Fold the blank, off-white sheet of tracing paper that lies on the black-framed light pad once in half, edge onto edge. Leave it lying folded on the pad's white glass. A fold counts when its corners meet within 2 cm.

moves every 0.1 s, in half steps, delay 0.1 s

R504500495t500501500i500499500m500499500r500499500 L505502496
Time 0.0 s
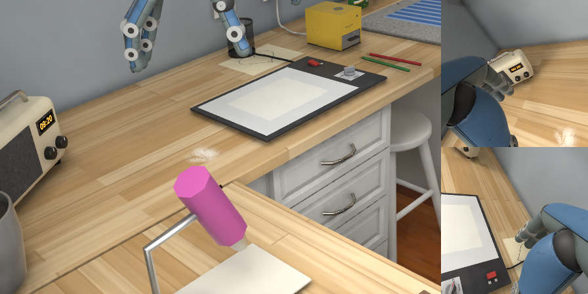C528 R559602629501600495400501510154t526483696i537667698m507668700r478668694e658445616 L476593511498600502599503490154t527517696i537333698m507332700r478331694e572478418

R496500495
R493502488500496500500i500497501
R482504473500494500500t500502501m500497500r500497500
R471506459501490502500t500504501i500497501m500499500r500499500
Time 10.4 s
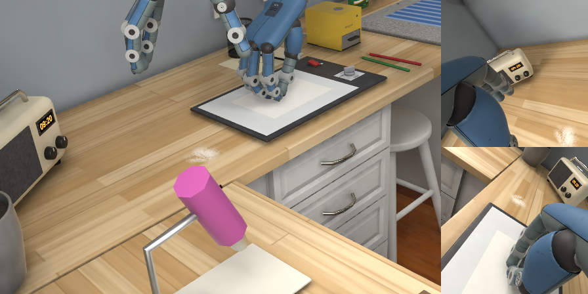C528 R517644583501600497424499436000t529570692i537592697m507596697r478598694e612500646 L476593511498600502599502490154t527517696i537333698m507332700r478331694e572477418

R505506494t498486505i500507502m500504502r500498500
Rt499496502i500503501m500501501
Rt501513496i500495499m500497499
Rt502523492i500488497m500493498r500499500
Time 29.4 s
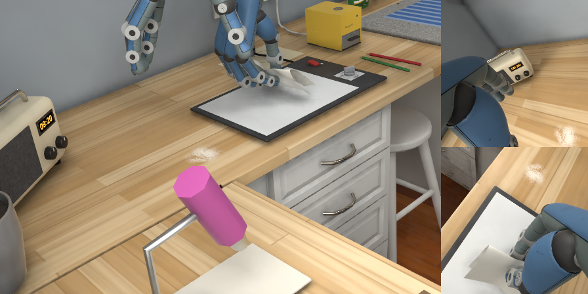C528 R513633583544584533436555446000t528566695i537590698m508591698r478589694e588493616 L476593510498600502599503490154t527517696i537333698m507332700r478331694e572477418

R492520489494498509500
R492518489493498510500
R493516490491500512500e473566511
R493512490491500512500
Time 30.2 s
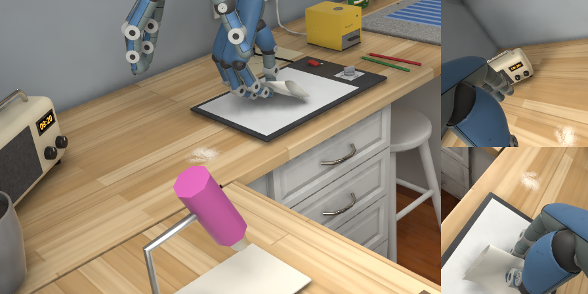C528 R510639579536590526431544442000t528566695i537590698m508591698r478589694e589497620 L476593511498600502599502490154t527517696i537333698m507332700r478331694e572477418

R496506495489500516500
R499506496490500513500
R499504496491500512500
R501504494491500512500
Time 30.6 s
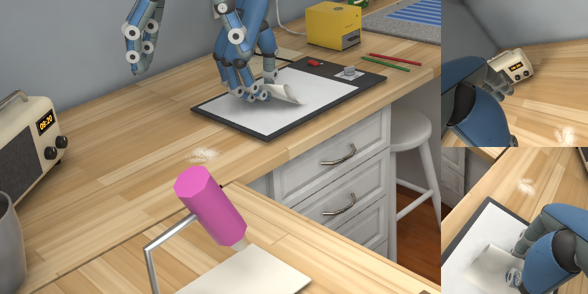C528 R508640579528594520428534439000t528566695i537590698m508591698r478589694e593497625 L476593511498600502599502490154t527517696i537333698m507332700r478331694e572477418

R500504497493500510500
R500504497493500510500
R502502496493500510500
R502502496493500510500
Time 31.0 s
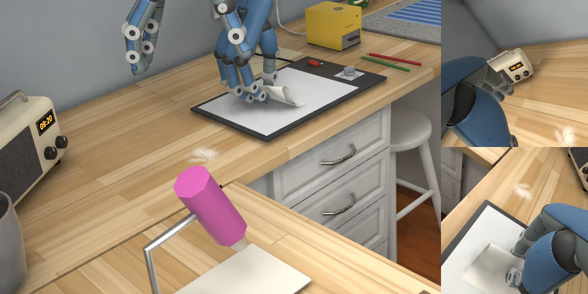C528 R508641578523596515427527438000t528566695i537590698m508591698r478589694e595498629 L476593511498600502599502490154t527517696i537333698m507332700r478331694e572477418

R500502497494500509500
R502502499495500506500
hold
hold
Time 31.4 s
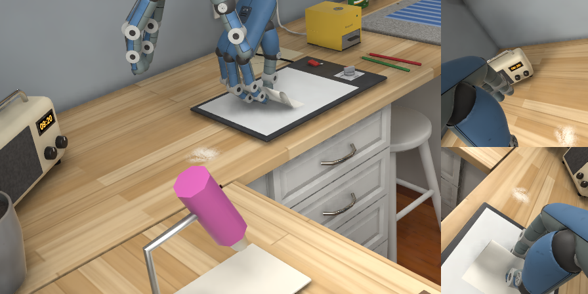C528 R507642578518598511425521437000t528566695i537590698m508591698r478589694e597499632 L476593510498600502599502490154t527517696i537333698m507332700r478331694e572477418

R503500498
R502500496501500502500
hold
hold
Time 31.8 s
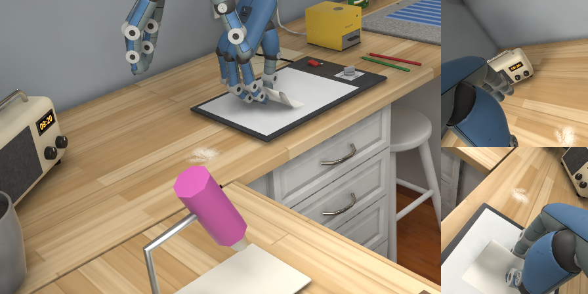C528 R507642578518598510425520437000t528566695i537590698m508591698r478589694e598499632 L476593510498600502599502490154t527517696i537333698m507332700r478331694e572477418

hold
R504500499496500508500
R504500499491500512500
R506500501485500519500
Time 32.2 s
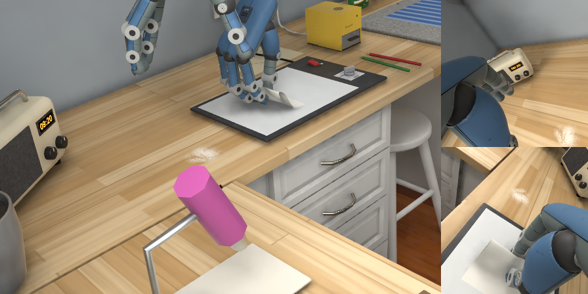C528 R507642578516598509425518436000t528566695i537590698m508592698r478589694e599499634 L476593510498600502599502490154t527517696i537333698m507332700r478331694e572477418

R507498500481500522500
R506498498483500523500
R505498496484500522500
R500498490488500517500t500500501i500499500m499501500r500502500
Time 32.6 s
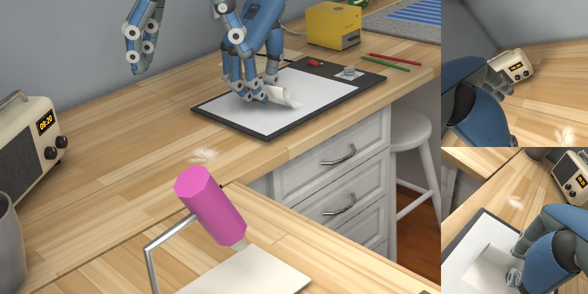C528 R507642578505600500424503435000t528566695i537590698m508592698r478589694e605501641 L476593511498600502599502490154t527517696i537333698m507332700r478331694e572477418

R493500485t499492502i500504501m499504501r499506500
R488500481496500505500t499486503i500509501m500507501r500510500
R486500478i500507501m500505501r500507500
R487500480t500487502i500509501m500507501r500508500
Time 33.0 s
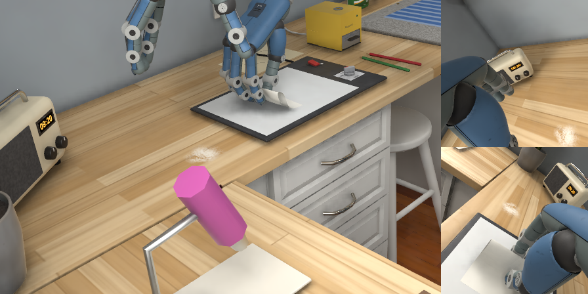C528 R506642577499600495424496435009t527559697i537593699m507595699r478595694e606503643 L476593510498600502599502490154t527517696i537333698m507332700r478331694e572477417

R492500483t500495500i500503500m500503500r500503500
R496500485t500493500i500507500m500507500r500507500
R497498487t500498500i500502500m500502500r500502500
R496498485t500493500i500507500m500507500r500507500
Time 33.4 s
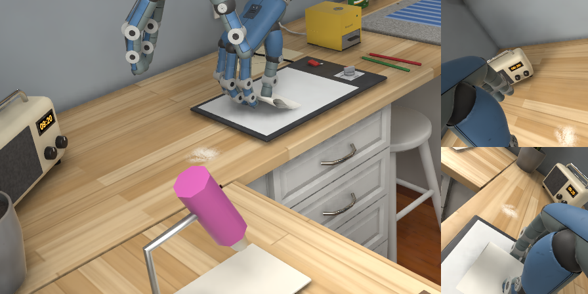C528 R503642575499600495424496436030t526547698i537602699m507603699r478603694e604504641 L476593511498600502599502490154t527517696i537333698m507332700r478331694e572477418

R496498485t500497500i500503500m500503500r500503500
R496498485t500493500i500507500m500507500r500507500
R495498486t500497500i500503500m500503500r500503500
R495500486t500493500i500507500m500507500r500507500
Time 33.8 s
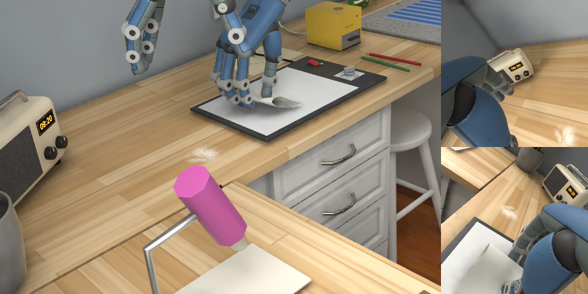C528 R503642574499600494424496436039t526543698i537607700m507607699r478608694e603504641 L476593511498600502599502490154t527517696i537333698m507332700r478331694e572477418

R496500488t500497500i500503500m500503500r500503500
R496500488t500492500i500507500m500507500r500507500
R496500488t500497500i500503500m500503500r500503500
R497500487t500492500i500507500m500507500r500507500
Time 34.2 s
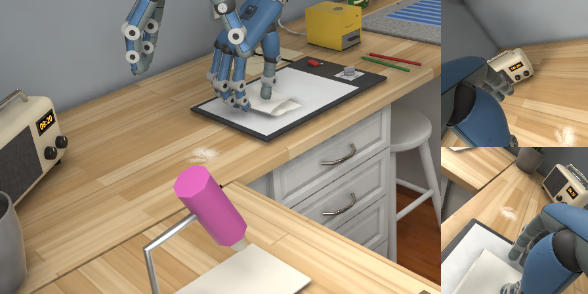C528 R501642573499600494424496436051t526537698i537613700m507614700r478614694e602504640 L476593510498600502599502490154t527517696i537333698m507332700r478331694e572477418

R497500487t500497500i500503500m500503500r500503500
R497500487t500492500i500507500m500507500r500507500
R497498487t500497500i500502500m500502500r500502500
R497498487t500493500i500507500m500507500r500507500
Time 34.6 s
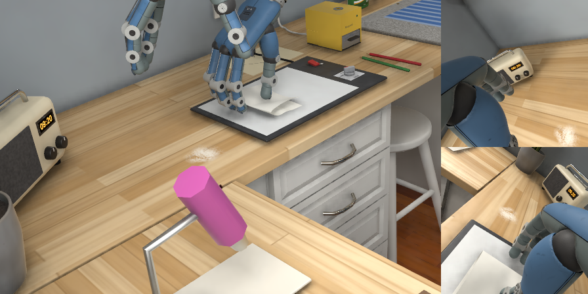C528 R500642572499600494424496436066t526529698i537621700m507621700r478622694e601504639 L476593510498600502599502490154t526517696i537333698m507332700r478331694e572477418

R497498487t501497500i499503500m500503500r500503500
R495500486t501493500i499507500m500507500r500508500
R495500486i500505500m500505500r500505500
hold
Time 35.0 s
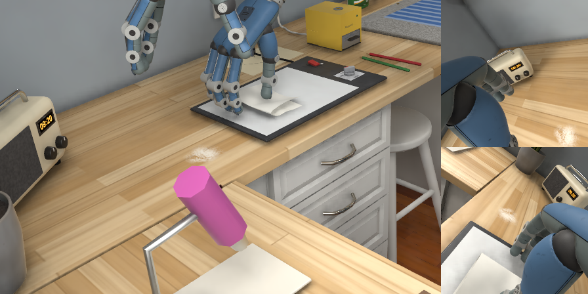C528 R499641571499600494424496436076t526524698i537626700m507626700r478627694e600504638 L476593510498600502599502490154t527517696i537333698m507332700r478331694e572477418

Rt500498500
hold
hold
hold
R505498494498500504500m500499500
